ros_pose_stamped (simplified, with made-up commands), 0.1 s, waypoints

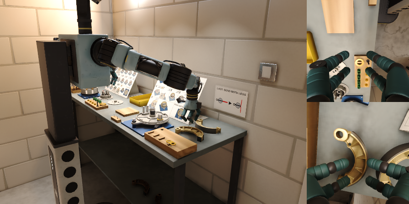R 503 -258 65, -1 0 -100, 94 33 0, 27, tips 19 -21 109, 19 22 109, -19 21 109, -19 -22 109. L 303 334 200, 0 0 -100, -100 -2 0, 32, tips 19 24 131, 19 -24 131, -19 -24 131, -19 23 131. Base. Camera -319 -1090 527, 55 79 -29, 82 -57 0
right_pose: {position: {x: 0.5032, y: -0.2575, z: 0.0648}, orientation: {x: -0.579, y: -0.815, z: 0.001, w: 0.003}}
right_gripper: {position: 0.0268}
right_thumb: {thumb_x: 0.0186, thumb_y: -0.0212, thumb_z: 0.1087}
right_index: {index_x: 0.0186, index_y: 0.0218, index_z: 0.1092}
right_middle: {middle_x: -0.0186, middle_y: 0.0211, middle_z: 0.1086}
right_ring: {ring_x: -0.0186, ring_y: -0.0215, ring_z: 0.1090}
left_pose: {position: {x: 0.3030, y: 0.3345, z: 0.2002}, orientation: {x: 0.716, y: -0.698, z: -0.003, w: 0.000}}
left_gripper: {position: 0.0317}
left_thumb: {thumb_x: 0.0189, thumb_y: 0.0238, thumb_z: 0.1312}
left_index: {index_x: 0.0186, index_y: -0.0241, index_z: 0.1314}
left_middle: {middle_x: -0.0186, middle_y: -0.0236, middle_z: 0.1307}
left_ring: {ring_x: -0.0186, ring_y: 0.0234, ring_z: 0.1310}
base: {forward: 0.0000, left: 0.0000, turn_left: 0.000}

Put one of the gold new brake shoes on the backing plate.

right_pose: {position: {x: 0.5073, y: -0.2646, z: 0.0608}, orientation: {x: -0.578, y: -0.816, z: 0.002, w: -0.001}}
right_gripper: {position: 0.0267}
right_thumb: {thumb_x: 0.0186, thumb_y: -0.0212, thumb_z: 0.1088}
right_index: {index_x: 0.0186, index_y: 0.0216, index_z: 0.1095}
right_middle: {middle_x: -0.0186, middle_y: 0.0212, middle_z: 0.1085}
right_ring: {ring_x: -0.0186, ring_y: -0.0210, ring_z: 0.1084}
left_pose: {position: {x: 0.3030, y: 0.3354, z: 0.1999}, orientation: {x: 0.716, y: -0.698, z: -0.003, w: 0.000}}
left_thumb: {thumb_x: 0.0184, thumb_y: 0.0244, thumb_z: 0.1311}
left_index: {index_x: 0.0186, index_y: -0.0249, index_z: 0.1313}
left_middle: {middle_x: -0.0186, middle_y: -0.0242, middle_z: 0.1308}
left_ring: {ring_x: -0.0186, ring_y: 0.0249, ring_z: 0.1309}
base: {forward: 0.0002, left: 0.0000, turn_left: 0.000}
